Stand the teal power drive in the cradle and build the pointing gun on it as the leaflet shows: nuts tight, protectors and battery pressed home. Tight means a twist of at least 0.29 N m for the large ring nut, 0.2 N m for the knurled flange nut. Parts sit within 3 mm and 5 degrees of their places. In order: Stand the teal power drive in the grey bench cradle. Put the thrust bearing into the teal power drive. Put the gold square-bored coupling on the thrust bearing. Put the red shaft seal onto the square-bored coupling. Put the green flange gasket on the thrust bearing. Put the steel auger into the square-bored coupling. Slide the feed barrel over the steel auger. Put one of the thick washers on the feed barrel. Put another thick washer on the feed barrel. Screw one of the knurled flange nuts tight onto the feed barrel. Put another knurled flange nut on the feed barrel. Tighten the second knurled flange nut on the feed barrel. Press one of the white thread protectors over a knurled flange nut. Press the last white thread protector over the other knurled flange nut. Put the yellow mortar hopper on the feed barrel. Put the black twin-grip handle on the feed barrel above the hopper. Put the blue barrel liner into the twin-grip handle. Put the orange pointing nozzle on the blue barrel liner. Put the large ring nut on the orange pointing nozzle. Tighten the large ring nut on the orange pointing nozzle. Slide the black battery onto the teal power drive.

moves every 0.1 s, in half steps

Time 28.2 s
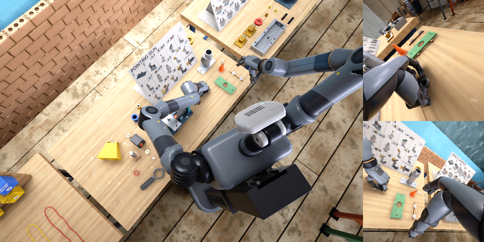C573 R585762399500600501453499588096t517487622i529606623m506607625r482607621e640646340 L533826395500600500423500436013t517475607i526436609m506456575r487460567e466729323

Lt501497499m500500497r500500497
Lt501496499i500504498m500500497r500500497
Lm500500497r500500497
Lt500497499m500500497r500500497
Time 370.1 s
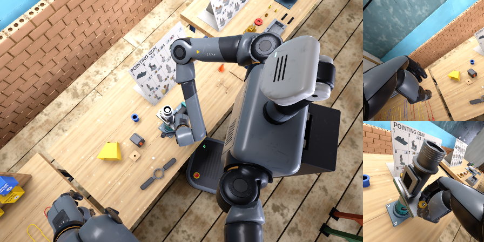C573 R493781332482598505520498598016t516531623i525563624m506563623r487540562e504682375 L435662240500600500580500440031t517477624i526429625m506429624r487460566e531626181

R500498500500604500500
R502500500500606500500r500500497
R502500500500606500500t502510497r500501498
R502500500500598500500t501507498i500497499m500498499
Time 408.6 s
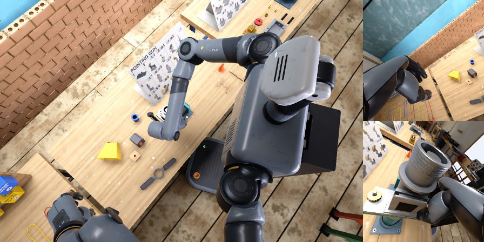C573 R493781332495600509587500550030t516524623i526570624m506569625r487541561e511691380 L435662240500600500580500440031t517477624i526429625m506429624r487460566e531626181

hold
Rr500500504
hold
hold
Rr500500501
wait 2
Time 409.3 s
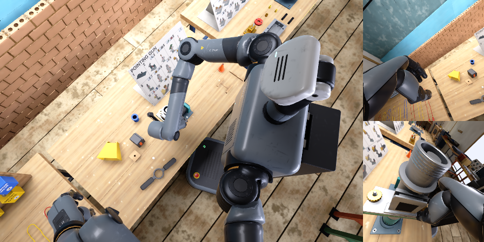C573 R493781332495600509587500550030t516523623i526570624m506570625r487540567e511691380 L435662240500600500580500440031t517477624i526429625m506429624r487460566e531626181

R500500500500498500500
R500500500500490500500
R500498500500456500500
R500498502500420500500
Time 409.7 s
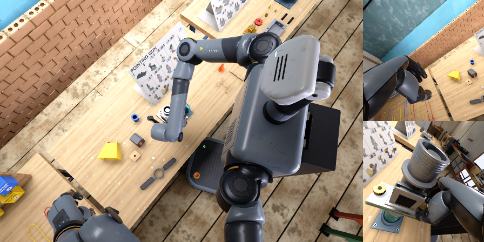C573 R493781332494600507573500568030t516523623i526570624m506570625r487540567e510690379 L435662240500600500580500440031t517477624i526429625m506429624r487460566e531626181

R502500500500404500500t500501501
R502500500500408500500
R502500500500444500500i500499500
R502500500500480500500
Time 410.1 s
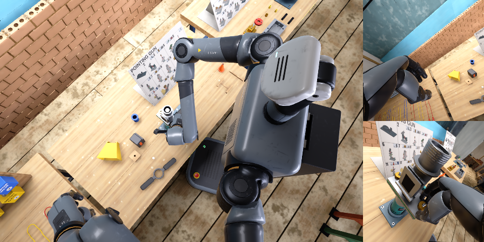C573 R493781332491600504528499596029t516524624i526570624m506570625r487540567e506685377 L435662240500600500580500440031t517477624i526429625m506429624r487460566e531626181

hold
hold
hold
Rt500504500i500498501m500497500
Rt500506500i500496501m500494500
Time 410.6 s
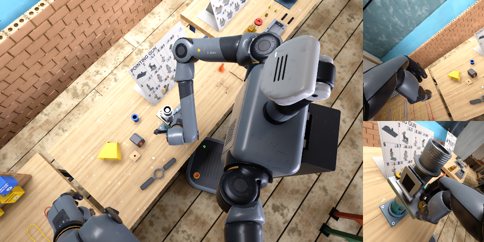C573 R493781332491600504527499596028t516525624i526569625m506569625r487540567e506685377 L435662240500600500580500440031t517477624i526429625m506429624r487460566e531626181

Rt500506500i500495500
Rt500506500i499493500m500494500
Rt500501500i499493500m500494500
Rt501503499i500498499m500499499
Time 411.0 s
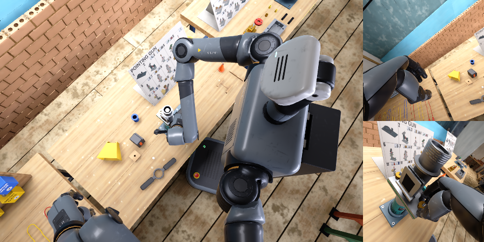C573 R493781332491600504528499596018t516529624i525563626m506562626r487540567e506685377 L435662240500600500580500440031t517477624i526429625m506429624r487460566e531626181

Rt502517495i499492497m500493497r500500499
Rt504532487i499486494m500487493r500500497
R500500500500504500500t506540480i498480492m500482491
R500500502500518500500t506539481r500500497
R500498502500532500500m500482491r500500497
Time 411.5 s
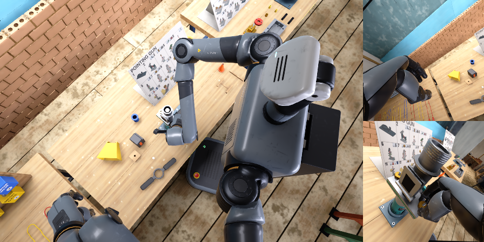C573 R493781332491600504533499594014t514532623i525562625m506562624r487540564e507685377 L435662240500600500580500440031t517477624i526429625m506429624r487460566e531626181

R500498502500540500500i498480492r500500497
R502500500500540500500t510538481r500500497
R502500500500526500500
Rt513538481m500481490r500501497
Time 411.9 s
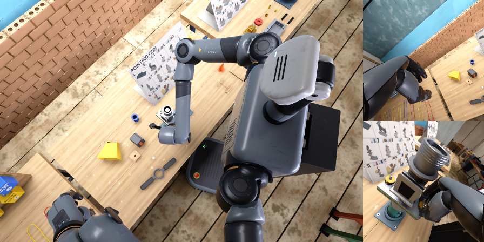C573 R493781332493600506556499583013t511532623i525561624m506563625r487540560e508688377 L435662240500600500580500440031t517477624i526429625m506429624r487460566e531626181

hold
hold
Rt513538481m500480490r500501499
hold
hold
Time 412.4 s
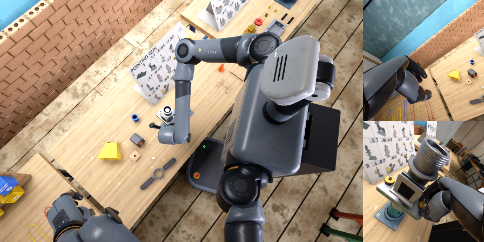C573 R493781332493600506556499583014t513532623i525561624m506563625r487542557e508688377 L435662240500600500580500440031t517477624i526429625m506429624r487460566e531626181

R502498500500512500500
R504498498500522500500
R504498498500526500500
R504498498500524500500
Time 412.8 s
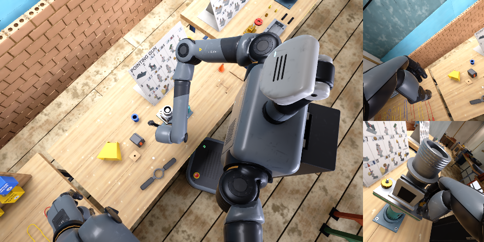C573 R493781332493600507566499575012t517533623i525559624m506563625r487542557e509689378 L435662240500600500580500440031t517477624i526429625m506429624r487460566e531626181

R504498496500516500500i499485493m500479489r500501499
hold
hold
hold
hold
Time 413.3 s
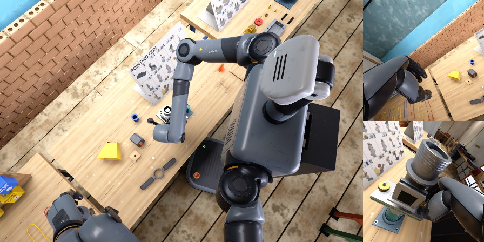C573 R493781332494599508571499570012t517533623i525559624m506564625r486543556e509690378 L435662240500600500580500440031t517477624i526429625m506429624r487460566e531626181

R504498496498514500500
R504498496498524500500
R504498496500518500500
hold
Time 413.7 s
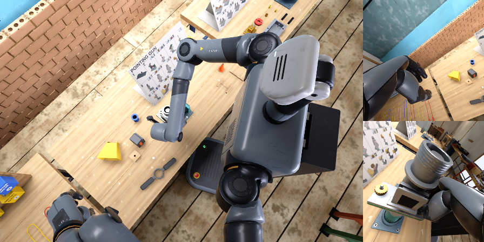C573 R493781332495600508578499562012t515533623i525559623m506565625r486543556e510690379 L435662240500600500580500440031t517477624i526429625m506429624r487460566e531626181

hold
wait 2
R502500500500500500500i499486494m500477488
hold
R502498498
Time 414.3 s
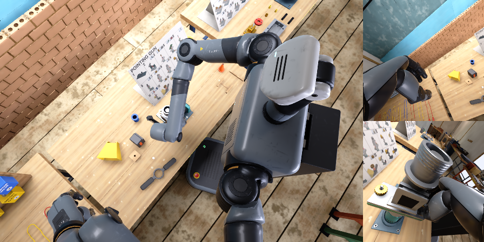C573 R493781333495600509578499563012t515533623i525558623m506565625r486543556e510690379 L435662240500600500580500440031t517477624i526429625m506429624r487460566e531626181

hold
R500500500500500500500
hold
hold
hold
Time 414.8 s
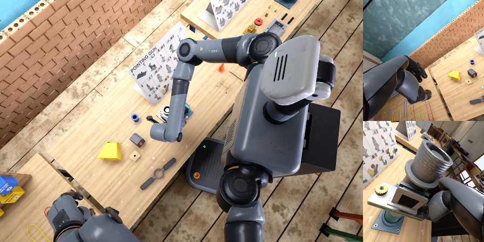C573 R492781333495600509578498563012t515533623i525558623m506565625r486543556e510690378 L435662240500600500580500440031t517477624i526429625m506429624r487460566e531626181

hold
R500500500500500500500
hold
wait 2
Rt506524491i499492497m500485493
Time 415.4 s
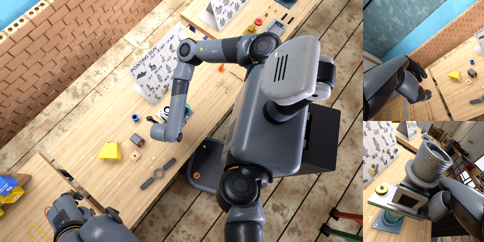C573 R492781333495600509577498564012t515533623i525558623m506565625r486543556e510690378 L435662240500600500580500440031t517477624i526429625m506429624r487460566e531626181

Rt501504499i500499499m500497499
Rt500499500i500501500m500501500
Rt500499500i500501500m500501500
Rt500499500i500502500m500501500
Rt501498500i500502500m500502500
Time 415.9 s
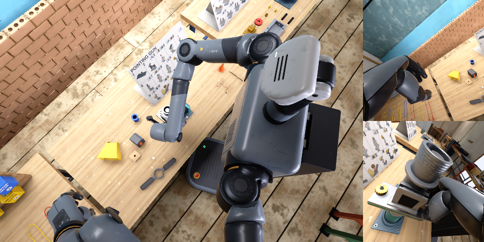C573 R492781333495600509578498563018t515530623i525561624m506567625r486543556e510690378 L435662240500600500580500440031t517477624i526429625m506429624r487460566e531626181

Rt501492500i501508501m500506500r500499503
Rt502493500i501508501m500506500r500498506
Rt501496500r500497507
Ri500502500m500501499r500499506
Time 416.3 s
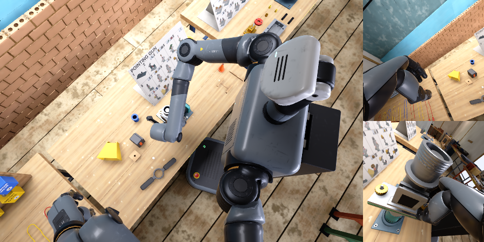C573 R492781333495600509578498563031t516524623i526569625m506573625r487541562e510690378 L435662240500600500580500440031t517477624i526429625m506429624r487460566e531626181

Rr500500504
Rm500498500r500500503
Rm500497500
hold
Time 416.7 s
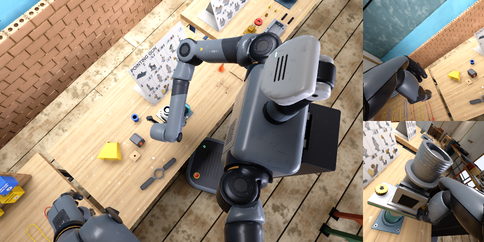C573 R492781333495600509578498563030t516524623i526569624m506571625r487540566e510690378 L435662240500600500580500440031t517477624i526429625m506429624r487460566e531626181

hold
hold
R506498496506504508500t501498500i500502500m500501500
R508496494512502514500
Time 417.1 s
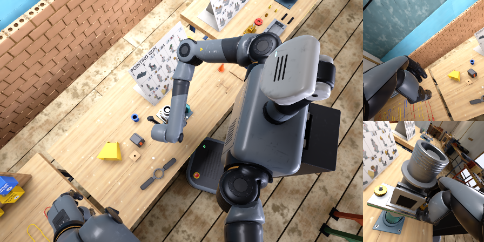C573 R493781332491599512579500562031t517523623i526570624m506570624r487540567e510690378 L435662240500600500580500440031t517477624i526429625m506429624r487460566e531626181

R508492494510482510500
R502484498504464502500m500501500
R500470500500456500500e480466500
R502462500500458500500e470446498
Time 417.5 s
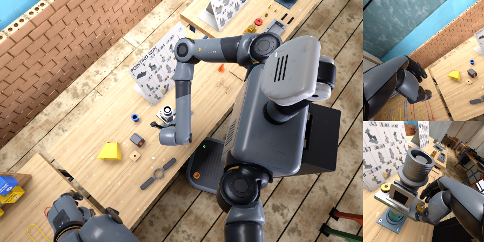C573 R493776332485598511560500580033t517522623i526571624m506572624r487540567e507687377 L435662240500600500580500440031t517477624i526429625m506429624r487460566e531626181

R502474502500474500500e478458496
hold
R500498500
hold
hold
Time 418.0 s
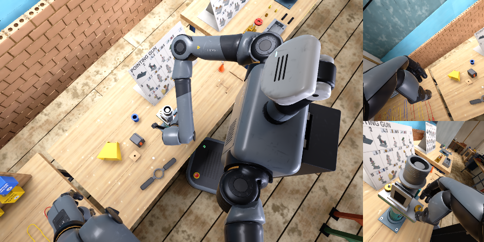C573 R493774332485598510554499584033t517522623i526571624m506572624r487540567e505681377 L435662240500600500580500440031t517477624i526429625m506429624r487460566e531626181

hold
Lt500501500i500499500
Lt500509501i501490502m500508496
Lt499521501i502478501m500519480
Lt500529499i503472499m500525462
Lt500527497i502477497m500517460
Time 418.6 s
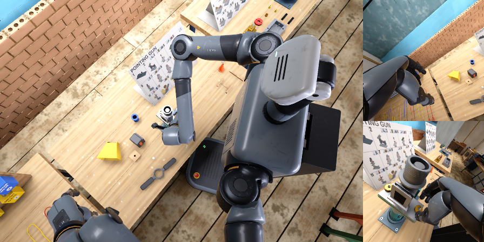C573 R493774332485598510554499584033t517522623i526571624m506572624r487540567e505681377 L435662240500600500580500440051t516496625i528407626m506450603r487460566e531626181

Lm500505476
Lm500502491
Lm500501495
hold
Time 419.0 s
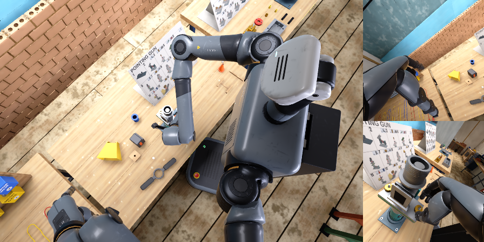C573 R493774332485598510554499584033t517522623i526571624m506572624r487540567e505681377 L435662240500600500580500440070t517513622i529395624m506456578r487460566e531626181

hold
R500486500i500501500 L504514508500504500500t500495501i499505501
R500470500500504500500 L508532516500508498500t500489502i499511501
R498460500498512500500 L512556526502514498500t500487502i499511501
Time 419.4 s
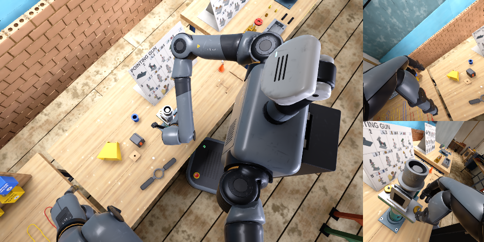C573 R493771332485598510555500584033t517522623i526572625m506572624r487540567e504680378 L436665242500600500578500438062t517508623i528401625m506457575r487460566e531626181

R498458502496520500500e494468518 L516578534502518498500t500486501i499512500
R500450500496528502500e490456516 L518590540502522498500t500489500i499511500
R500442500496534502500e496458522 L518594544502524496500t500491500i499511500
R500436500494536502500 L520596544502524496500t500489500i499511500
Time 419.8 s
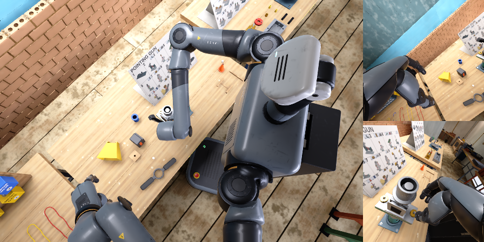C573 R493760332485598510570503571034t517522623i526572625m506572624r487540567e503672382 L440684250503600501567499426040t517493624i527416625m506457575r487460566e527627181

R500436500494536502500 L520598544504524496500t500490500i499511500
R500440502496536502500 L520596544502524498500t500491500i499512500
R500442502496538502500 L522596544502524498500t500493500i499506500
R498446504496536502500 L520596544502524496500t500493500i499506500
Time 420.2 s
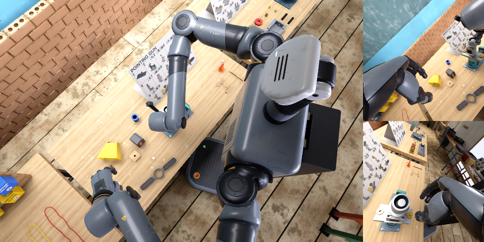C573 R494746332486598510587508548034t517522623i526572625m506572624r487540567e506666390 L444705260506600502552499415022t517482624i526429625m506457575r487460566e517630182

R498452508496536502500 L518594544502522496500t500499499i499506499
R498458512496536502500 L520596544502522496500t501487497i498518495m500500498r500500498
R498466518498536500500 L520596544500524498500t500496500i500500499m500499500r500500501
R498474522498538500500 L520596544500524498500t501491498i500506498m500500499r500500499
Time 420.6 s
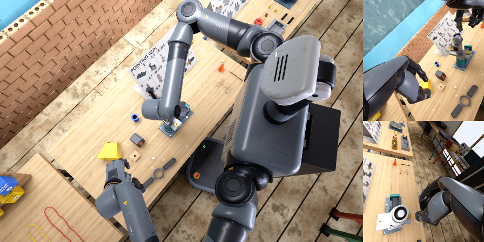C573 R493737334487599511597510523034t517522623i526572625m506572624r487540567e510662397 L448726270510599502537498407007t517472623i525441622m506456574r487460566e503638185

R498480526498538500500 L520596544500524498500t500503501i501491502m500500501r500500501e438550530
R498484530498536498500e526482532 L520596542500524496500e438552538
R498488532498536498500 L518594544500524496500t499504501
R496490534498538498500 L520594544500522496500i500498501
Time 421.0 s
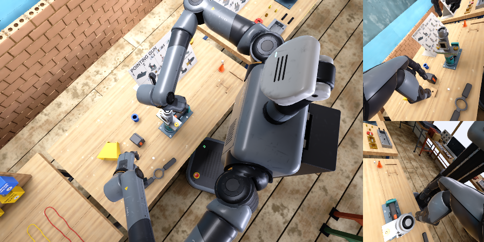C573 R493733340491599513599510494034t517522623i526572625m506572624r487540567e516659404 L453748279513599500518497402013t517475623i525433624m506456575r487460566e490651193

R496492532498538498500 L520594544500522498500
R498490532500536498500 L520594544500524498500
R498490534500536500500 L520592542500524498500
R496490534498538500500e542500530 L518580536500520498500e474560552
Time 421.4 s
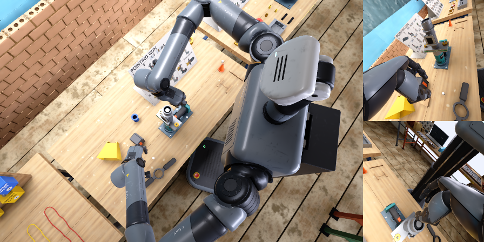C573 R492731348495599514594509466034t517522623i526572625m506572624r487540567e523657411 L457768289516599497501497400014t517475623i525432625m506456575r487460566e481667204

R498490532498538500500e542498528 L514566530500516498500
R498492534498536500500 L510548522500510500500
R498492534498536498500 L508530514500506500500
R498490532498536500500 L502512506500504500500
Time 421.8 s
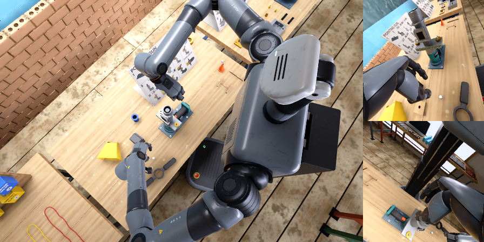C573 R491729355499599513580508441034t517522623i526572625m506572624r487540567e532656417 L459780294517599496492497400014t517475623i525433625m506456575r487460566e478675212

R498490532498536500500 L502504502
R496490532498538500500
R496490532498538500500
R498490534498536500500
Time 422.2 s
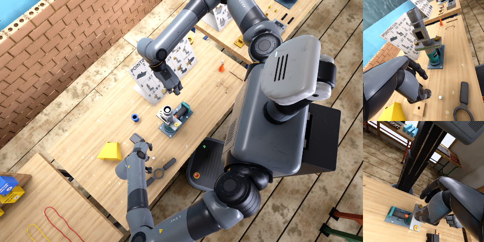C573 R491727362503599511560507420034t517522623i526572625m506572624r487540567e542653422 L459780295517598496491497400014t517475623i525433625m506456575r487460566e478676212

R498490534498536500500
R498490532498536502500
R498490532498536502500
R498490534498538500500e542478508
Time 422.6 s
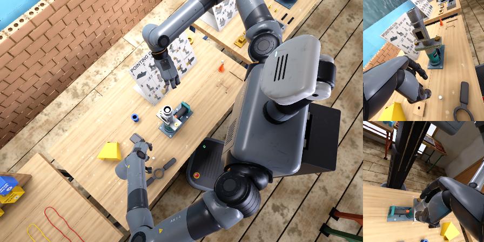C573 R490724369505600508536506407034t517522623i526572625m506572624r487540567e551649424 L459780295517599496491497400014t517475623i525433625m506456575r487460566e478676212

R498490534498538500500e542476506
R496490534498536502500e540478504
R498490532498536502500e540478502
R498490532500536502500
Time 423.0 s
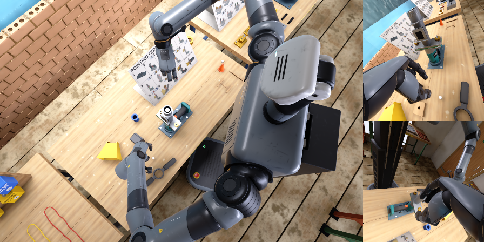C573 R489722377506600505508505400034t517522623i526572625m506572624r487540567e560644425 L459780295517599496491497400014t517475623i525433625m506456575r487460566e478676212

R498490532500538502500
R498490532498538502500
R498490534498536502500
R498490534500536502500
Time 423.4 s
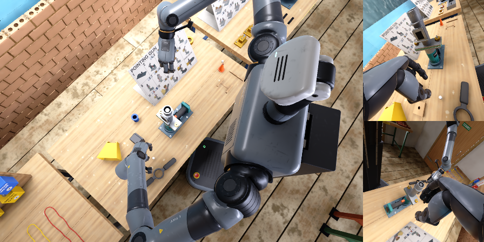C573 R489720384506600503479504402034t517522623i526572625m506572624r487540567e568640425 L459780295517599496491497400014t517475623i525433625m506456575r487460566e478676212

R498490532500536502500
R498490532498536502500
R498490532498536502500
R498490534500538502500
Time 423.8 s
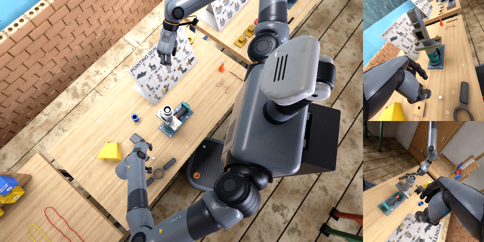C573 R488718391505600500453503412034t517522623i526572625m506572624r487540567e576636424 L459780295517599496491497400014t517475623i525433625m506456575r487460566e478676212

R500490534500538502500
R500490532500536502500
R498490532500536502500
R498490532502538502500
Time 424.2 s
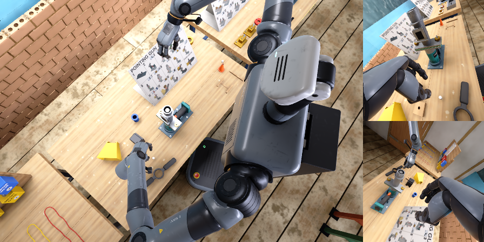C573 R487716399504600499430502429034t517522623i526572625m506572624r487540567e582633422 L459780295517599496491497400014t517475623i525433625m506456575r487460566e478676212

R498490532502538502500
R498492532500536502500
R498490534500536502500
R498490532502536502500
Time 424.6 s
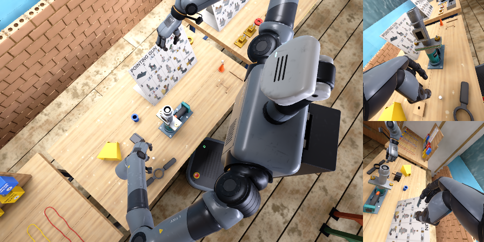C573 R487713406502600499413501452034t517522623i526572625m506572624r487540567e587629419 L459780295517599496491497400014t517475623i525433625m506456575r487460566e478676212

R498490532502536502500
R498490532502536502500
R498490530502536502500
R498492526500532502500
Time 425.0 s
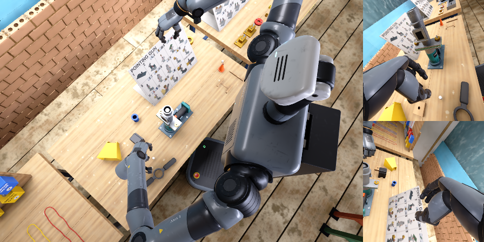C573 R486711413501600499403501477034t517522623i526572625m506572624r487540567e591627417 L459780295517599496491497400014t517475623i525433625m506456575r487460566e478676212

R500494522500526502500
R500496516502518502500
R500498512502512500500
R500498506500506500500
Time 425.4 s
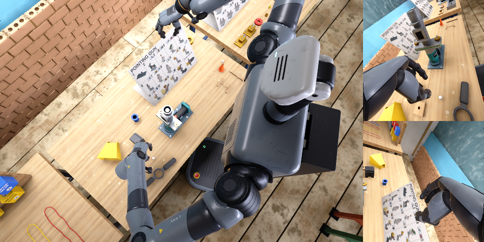C573 R486710417500600500400500492034t517522623i526572625m506572624r487540567e592625416 L459780295517599496491497400014t517475623i525433625m506456575r487460566e478676212

hold
hold
hold
R500502500 L500502500
R500512500e502516502 L500512500e500510500
